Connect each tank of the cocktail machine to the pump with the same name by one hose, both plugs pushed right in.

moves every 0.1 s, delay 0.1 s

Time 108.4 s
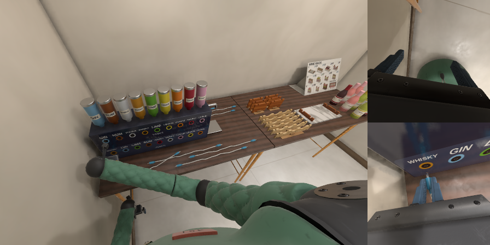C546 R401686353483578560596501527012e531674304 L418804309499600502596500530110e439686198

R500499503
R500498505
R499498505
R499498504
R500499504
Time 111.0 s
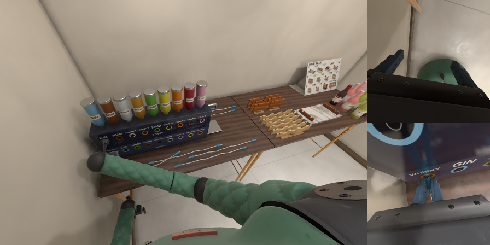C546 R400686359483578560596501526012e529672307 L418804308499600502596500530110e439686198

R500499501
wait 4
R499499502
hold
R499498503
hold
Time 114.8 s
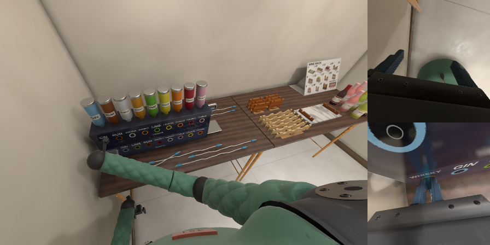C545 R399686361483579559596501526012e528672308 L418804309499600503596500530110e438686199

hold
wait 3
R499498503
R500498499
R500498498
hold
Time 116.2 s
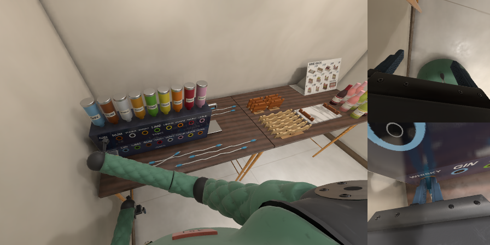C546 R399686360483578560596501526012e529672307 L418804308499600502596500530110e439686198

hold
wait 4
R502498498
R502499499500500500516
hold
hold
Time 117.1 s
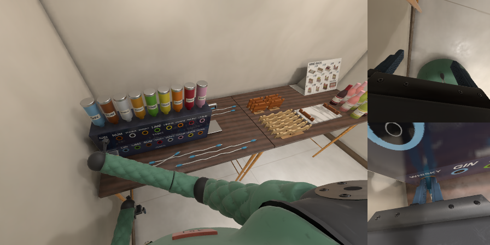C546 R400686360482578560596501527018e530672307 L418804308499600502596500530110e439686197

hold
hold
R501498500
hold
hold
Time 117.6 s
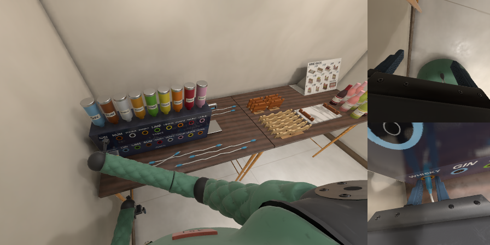C546 R400686360483578560596501527028e529672307 L418804308499600502596500530110e439686198

hold
R503489492
R505479484500500500505e499499500
R507474479
R509476480500502500500
R516481484498507500496
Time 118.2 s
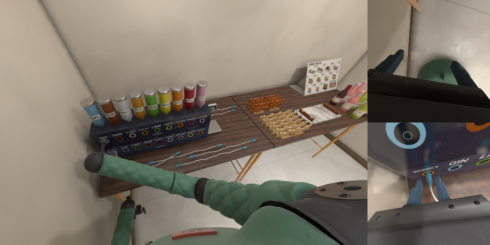C546 R401679355482578560596501527033e530673306 L418804308499600502596500530110e439686198

R524485490497511499500
R536489497497513499500e508506492
R546491501497514500500
R553492505497514500500e523508494
R557494507497514499500
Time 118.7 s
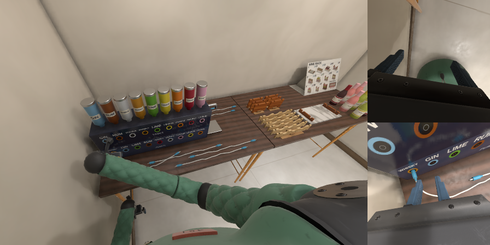C546 R415672351493581558600502509029e534676301 L418804309499600502596500530110e439686198

R555496508497514499500
R550498509497514500503e521505494
R545499509498515500500
R541501509498515500497
R537503508498515500500
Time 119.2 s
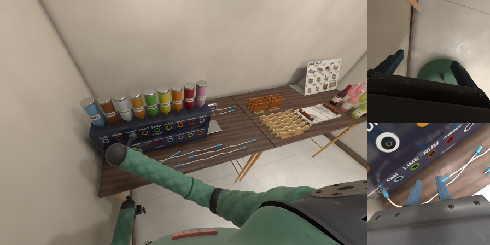C546 R441670355508584553598502483032e546680296 L418804309499600502596500530110e438686198

R535505509498516500500e503506482
R533506509499516500500e492509468
R533507509499516500500e484510458
R532509509499516501500e479508455
R531511509499516501500e476504456
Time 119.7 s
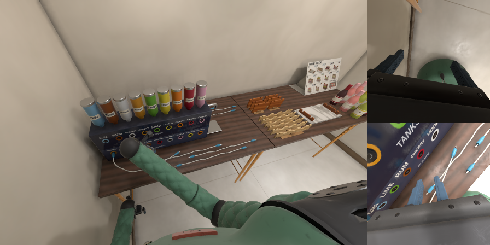C546 R458673360522586546590501455026e546684282 L418804308499600502596500530110e438686198

R531515509499516500503e477502462
R531515509499516500500
R532516509499516500500
R533517509499515500495
R531521510500513500500e498501491
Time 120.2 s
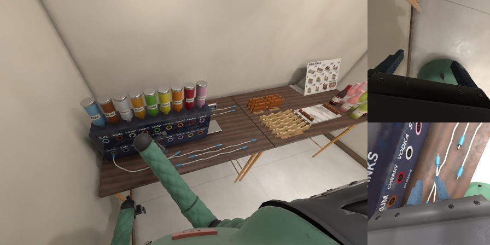C546 R474681367533588535573501431029e538685266 L418804309499600502596500530110e439686198

R528524510500512500500
R522522507500509500500
R515515504501506500500
R509508502
R503501500500501500500
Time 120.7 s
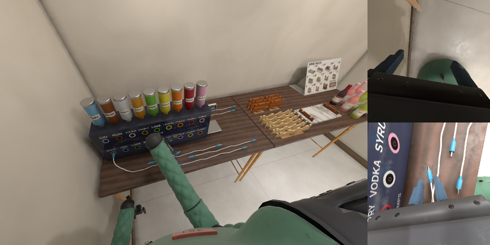C546 R486693371539588528558501419024e538686261 L418804309499600502596500530110e438686198

hold
hold
R501499500
R503500501
R504501502
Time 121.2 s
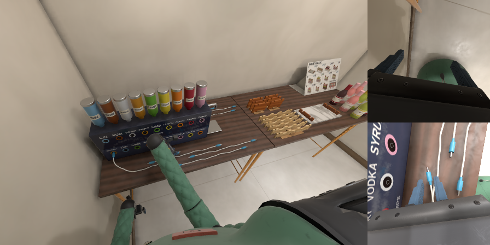C546 R487693372539588528557500418024e538686261 L418804309499600502596500530110e438686198

R505502503
R505503503
R505503502
R504502502
R504502502
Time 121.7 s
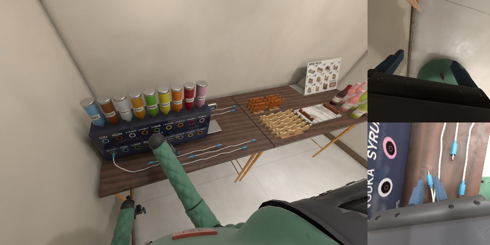C546 R488695373539588528557500418024e540686262 L418804309499600502596500530110e438686198

R504503501500500500503
R504504501
R503504501
R502504501
R502504500501501500496
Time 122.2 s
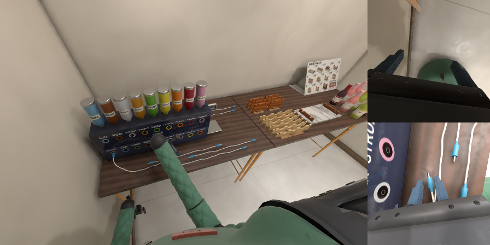C546 R490698374539588527557500418027e540686262 L418804309499600502596500530110e438686198

R501504500
R501504499500500500500
R501505499500500500506
R501505499
R501504500
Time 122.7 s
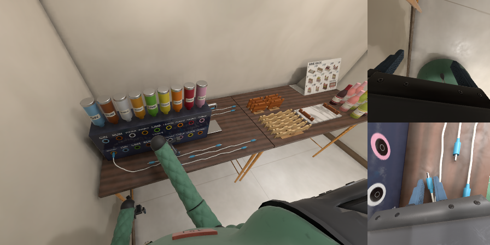C546 R490701374540588528556501417023e541686261 L418804309499600502596500530110e438686198

R501504500
hold
hold
hold
hold
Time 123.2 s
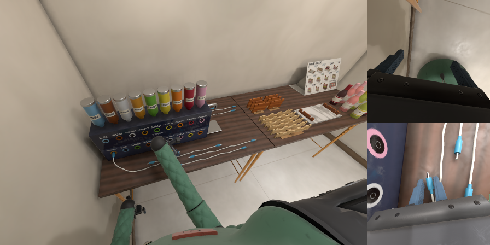C546 R490702375540588528556501417023e541686260 L418804309499600502596500530110e438686198

hold
R501500499500500501477
hold
hold
hold
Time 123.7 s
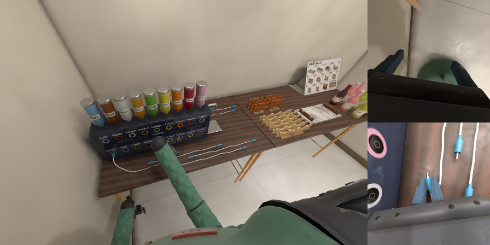C546 R490703375539588528556501417013e541686260 L418804309499600502596500530110e438686198

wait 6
R501499500
hold
hold
R501499500500500500514
R501499500500500500506
hold
R501499499
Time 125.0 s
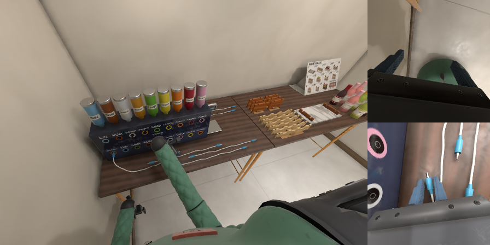C546 R490703375539588528556501417027e541686260 L418804309499600502596500530110e438686198

hold
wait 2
R500499499
R498499498
R498499498
hold
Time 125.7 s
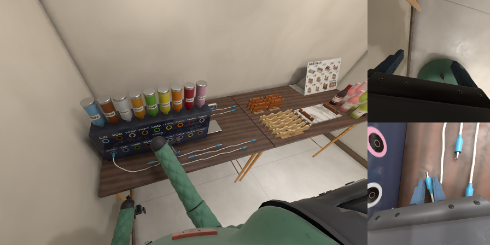C546 R489703374539588528556501417019e540686260 L418804309499600502596500530110e438686198

R501499499
R501499499500500500481
hold
hold
hold
hold
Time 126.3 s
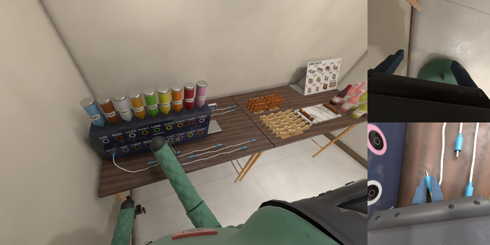C546 R489703374539588528556501417013e540686260 L418804309499600502596500530110e438686198

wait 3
R500487497500496500500
R498475495500493500500
R494467494500490500500e496499500
R490466495500487500500
R487469495500485500500e493499500
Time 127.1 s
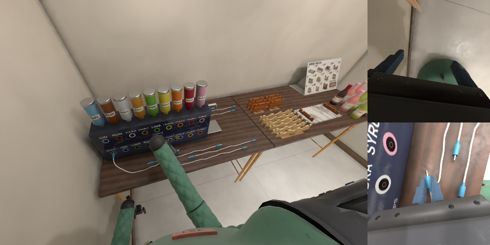C546 R488694372536588531564501423013e540686260 L418804309499600502596500530110e438686198

R486474496500484500500
R484477495500483500500
R483479495500483500500
R482480494500483500500
R481481494500483501500
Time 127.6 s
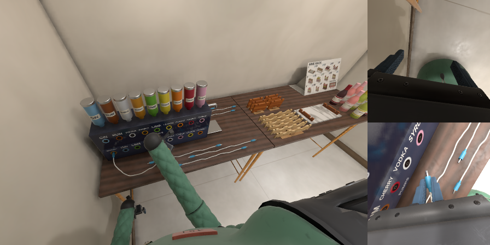C546 R480681369526588541584500446013e541686261 L418804309499600502596500530110e438686198

R480481495500483501500
R479482494500483500500
R479482494500483500500
R480482493500483500500
R480482495500483501500
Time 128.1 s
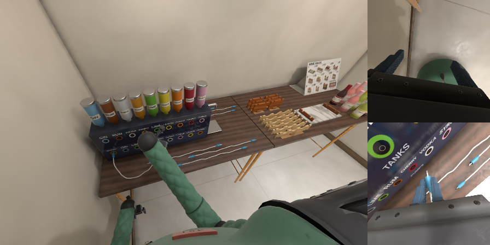C546 R470672366512588547597500475013e543686266 L418804309499600502596500530110e438686198

R479481497500483501500e500497520
R478481501500483500500
R477482503500483500500
R477483505499483500500
R477483506499484501500
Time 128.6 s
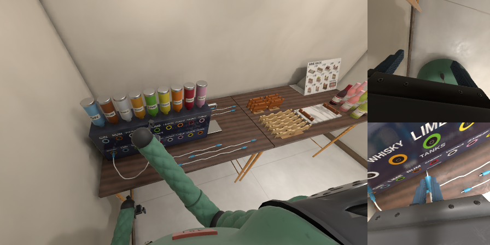C546 R459662365497588548600500506013e542685276 L418804309499600502596500530110e438686198

R481485505500487501500
R488488503500491500500
R495493501500495500500
hold
hold
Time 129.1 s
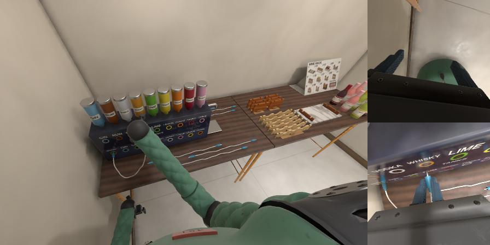C546 R451656367487588546596500526013e539682284 L418804309499600502596500530110e438686198

hold
R502498500501500501500
R503498503503500502500
R503498504504500501500
R502499504
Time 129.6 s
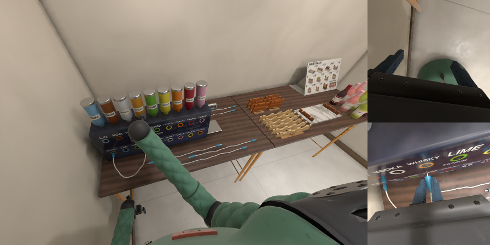C546 R451656368486587548596501527013e540683283 L418804309499600502596500530110e438686198

R500499503
R499499503500500501500
R500498503
R500498503
R500499503
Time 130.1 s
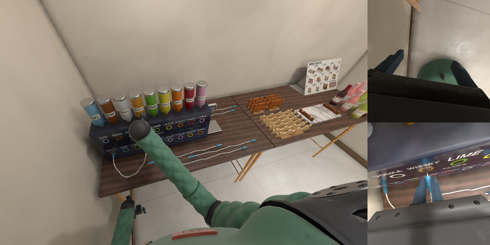C546 R451656370485586549596501527013e541682284 L418804309499600502596500530110e438686198

R500499503
R501498503
R500498504
R500498505
R500498504
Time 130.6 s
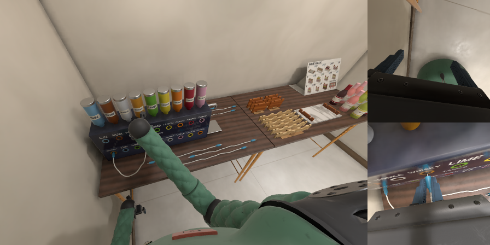C546 R450656372485586549596501527013e540682286 L418804309499600502596500530110e438686198

R500498503
R500499504
R499499505
R499499505
R499499506
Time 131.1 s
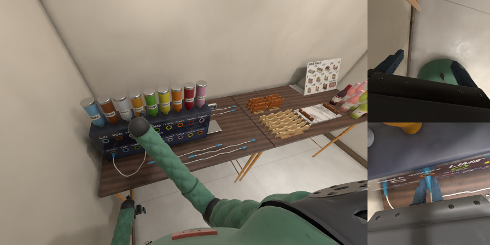C545 R450656374486586548596501526013e539682287 L418804309499600503596500530110e438686199

R499498506
R499498505
R499499505
R501499500501500501500
hold
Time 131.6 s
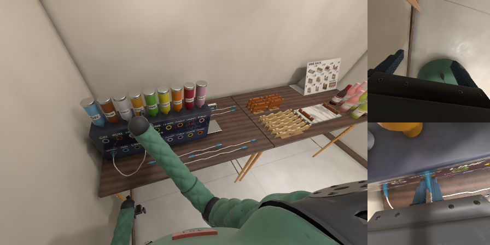C545 R449656375486587548596501526013e538681288 L418804309499600503596500530110e438686199

hold
R501499500501500500500
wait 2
R501499499
R502499498
hold
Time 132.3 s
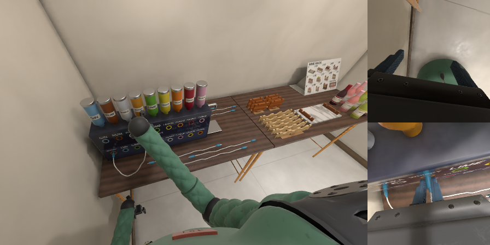C546 R450656374486586549596501526013e538681287 L418804309499600502596500530110e438686198

hold
R502499498500500500500
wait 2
R502499499500500500515
R502499500
hold
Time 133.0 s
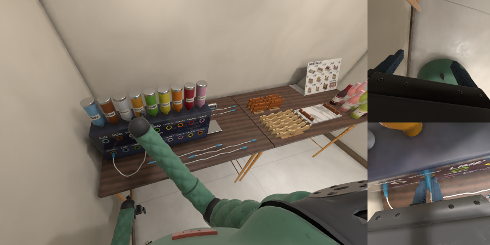C546 R450656374485586549596501527013e539682286 L418804308499600502596500530110e438686198

hold
hold
R503486493
R505475487
R506473484500497500500
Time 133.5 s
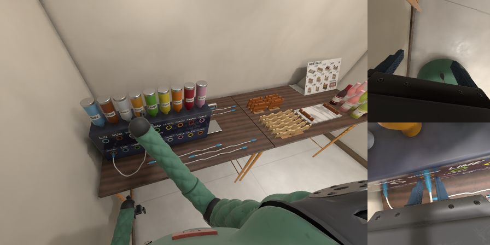C546 R450655373486586549596501527028e539682287 L418804308499600502596500530110e438686198

R507481485500494500500
R509490488500490500500
R512497490501486501500
R517500493501483501500
R520501494500483500500
